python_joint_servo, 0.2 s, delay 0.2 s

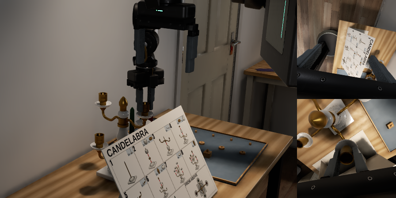R joints 97 16 -115 104 -66 1 48, 484 -127 1063, 0 0 -100, -78 -63 0, 29. L joints 139 42 -121 126 -72 30 -130, 420 294 1308, 0 0 -100, 87 -50 -1, 110. Torso joints 930. Camera 399 1167 1507, 5 -95 -31, -100 -7 3
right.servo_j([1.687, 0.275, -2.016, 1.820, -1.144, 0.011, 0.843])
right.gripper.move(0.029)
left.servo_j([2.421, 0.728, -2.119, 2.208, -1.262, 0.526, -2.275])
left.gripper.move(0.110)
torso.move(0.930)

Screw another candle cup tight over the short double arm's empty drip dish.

right.servo_j([1.639, 0.297, -1.938, 1.814, -1.216, -0.019, 1.609])
right.gripper.move(0.017)
left.servo_j([2.420, 0.727, -2.118, 2.209, -1.261, 0.526, -2.272])
